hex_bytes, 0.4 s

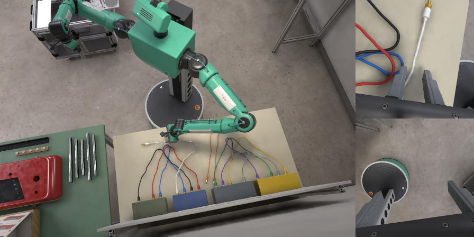R -644 1171 857, 0 100 0, -85 0 53, 110. L -114 1486 407, -43 90 -10, -21 0 98, 28. Base. Camera 1546, -3 94 35, 100 3 0

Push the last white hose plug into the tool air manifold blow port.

801806801800800800000BBF80599F7E57AC836B57800800800
